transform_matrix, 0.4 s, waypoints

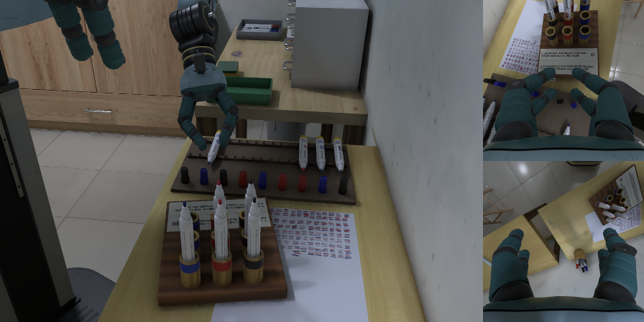R 535 -220 1138, 0 0 -100, 0 100 0, 112, tips 19 -66 131, 19 66 131, -19 66 131, -19 -66 131. L 403 168 875, 50 -45 -74, -75 -65 -12, 23, tips 19 20 131, 19 -19 131, -19 -19 131, -19 19 131. Base. Camera 822 -383 1241, -47 72 -51, 84 55 0
right matrix: -1.000 0.000 -0.001 0.535 0.000 1.000 -0.001 -0.220 0.001 -0.001 -1.000 1.138; gripper: 0.112; thumb: 0.019 -0.066 0.131; index: 0.019 0.066 0.131; middle: -0.019 0.066 0.131; ring: -0.019 -0.066 0.131
left matrix: 0.427 -0.754 0.500 0.403 -0.618 -0.647 -0.447 0.168 0.660 -0.118 -0.742 0.875; gripper: 0.023; thumb: 0.019 0.020 0.131; index: 0.019 -0.019 0.131; middle: -0.019 -0.019 0.131; ring: -0.019 0.019 0.131
base: 0.000 0.000 0.000

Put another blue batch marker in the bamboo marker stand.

right matrix: -1.000 -0.001 -0.001 0.536 -0.001 1.000 0.000 -0.220 0.001 0.000 -1.000 1.138
left matrix: 0.469 -0.876 0.114 0.339 -0.867 -0.481 -0.129 0.252 0.168 -0.038 -0.985 0.853
